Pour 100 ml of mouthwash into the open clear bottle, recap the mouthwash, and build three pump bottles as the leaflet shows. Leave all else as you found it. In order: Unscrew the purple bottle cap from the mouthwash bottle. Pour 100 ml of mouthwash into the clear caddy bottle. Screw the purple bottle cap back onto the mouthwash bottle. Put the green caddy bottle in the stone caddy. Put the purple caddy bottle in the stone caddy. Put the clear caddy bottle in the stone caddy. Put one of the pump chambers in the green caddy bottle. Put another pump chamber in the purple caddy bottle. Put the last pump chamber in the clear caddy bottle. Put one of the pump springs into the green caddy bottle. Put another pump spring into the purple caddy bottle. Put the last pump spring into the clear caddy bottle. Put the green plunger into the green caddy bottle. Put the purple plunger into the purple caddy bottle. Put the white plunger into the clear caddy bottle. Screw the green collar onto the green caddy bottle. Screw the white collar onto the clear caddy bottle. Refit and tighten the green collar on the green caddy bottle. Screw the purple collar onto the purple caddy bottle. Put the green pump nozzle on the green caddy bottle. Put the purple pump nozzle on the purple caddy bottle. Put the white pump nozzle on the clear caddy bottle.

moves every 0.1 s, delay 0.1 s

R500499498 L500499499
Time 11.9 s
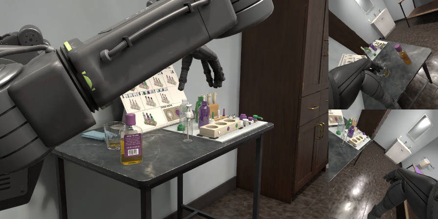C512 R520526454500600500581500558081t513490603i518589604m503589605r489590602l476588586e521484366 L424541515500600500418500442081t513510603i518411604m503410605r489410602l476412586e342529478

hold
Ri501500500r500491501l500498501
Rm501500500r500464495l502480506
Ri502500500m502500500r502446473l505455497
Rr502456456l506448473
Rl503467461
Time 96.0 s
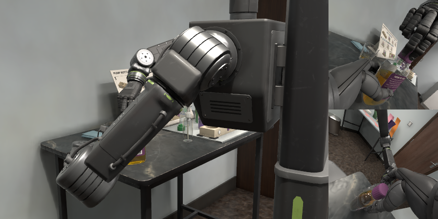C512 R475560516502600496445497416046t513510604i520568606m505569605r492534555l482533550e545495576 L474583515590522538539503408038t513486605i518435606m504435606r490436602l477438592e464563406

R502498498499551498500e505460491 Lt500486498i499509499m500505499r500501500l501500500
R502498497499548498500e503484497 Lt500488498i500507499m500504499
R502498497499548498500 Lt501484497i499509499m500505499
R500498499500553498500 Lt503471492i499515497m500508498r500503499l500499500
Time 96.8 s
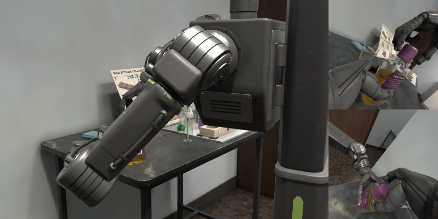C512 R475559515503600493403505523046t513510604i520568606m505569605r492534555l482533550e538489572 L474582515590522539539504408037t513484604i514434605m502435606r489436602l477438592e464563406

R500499498502566497500e441453447 Ll500502499
R500499499503566496500e443443432 Lt505452474i502530491m501517495r500506499
R501498501503563496500e453442426 Lt503458481i501526493m501514496r500505499
R501497501503547497500e469458441 Lt501465487i501521495m501512497r500504500l500502500
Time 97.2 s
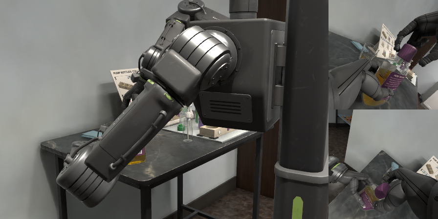C512 R475560515502600492442508581046t513510604i520568606m505569605r492534555l482533550e521473554 L474583515590522538539504408038t514485605i518434606m503435606r489436602l477439591e464563406

Lt499472492i500517497m500509498r500503500
Lt498480495i500513498m500507498r500502500l500501500
Lt498482496i500511498
Lt499484497i500509499m500506499
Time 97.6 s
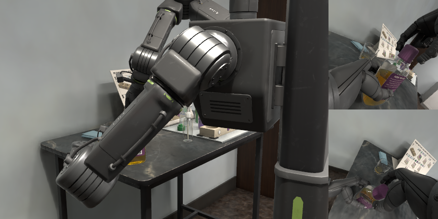C512 R475559515501600493462507592046t513510604i520568606m505569605r492534555l482533550e517467545 L474583515590522538539503408039t513487605i517435606m504435606r489436602l477439591e464563406

Lt500476494i500513498m500507498
Lt503459484i500522495m500512497r500505499l500502500
R501499500501500501500 Lt507446469i499531489m501517494r501507499l500503500
Lt507445467i499532488m501518494
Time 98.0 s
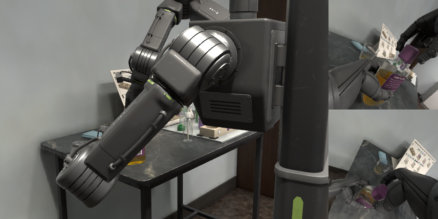C512 R475559515501600494462506592046t513510604i520568606m505569605r492534555l482533550e517467545 L474582515590522539539503408038t512486604i516435606m504436605r489437602l476439591e464563406

Lr501508498
Lt507448469l501503500
Lt505451474i497528491m499515495r500507499l500503500
Lt504456481i496522494m499512497r499505499
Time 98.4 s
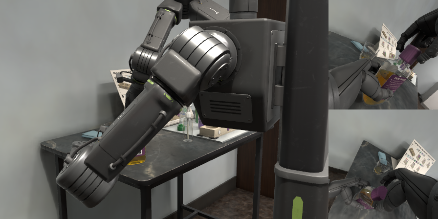C512 R475559515501600494462505592046t513510604i520568606m505569605r492534555l482533550e517467545 L474583515590522538539503408038t512486605i521436606m505436605r490437602l478439592e464563406

Lt503463487i496518496m499510498r499504499l499502500
R501499499t500503500i500497499m500498500 Lt502472492i498514497m500508498r500503499
R501499497501500501500t500506500i500495499m500492500 Lt500481496i499510498m500506498r500502500l500501500
R502499495503500501500i500495500m500490500 Lt500487498i500507499m500504499r500501500
